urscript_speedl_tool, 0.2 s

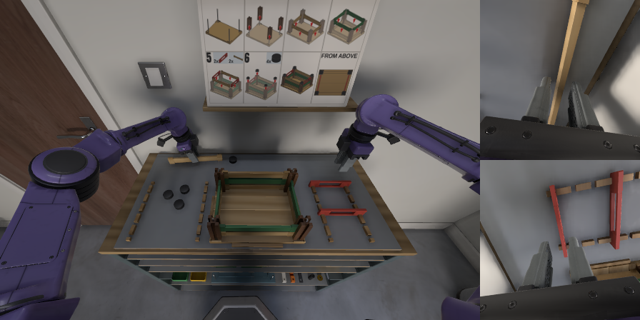R 354 449 405, 0 100 0, -1 0 -100, 26. L -200 549 542, 17 98 9, -8 -8 99, 28. Base. Camera 591, 0 72 69, 100 0 0

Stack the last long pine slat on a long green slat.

speedl(in_tool([0.000, 0.000, 0.000, 0.00, 0.00, 0.00]), a=5) # right
rq_move(185) # right
speedl(in_tool([0.001, -0.004, 0.018, -0.03, 0.00, -0.03]), a=5) # left
rq_move(180) # left
set_base([0.000, 0.000, 0.00])
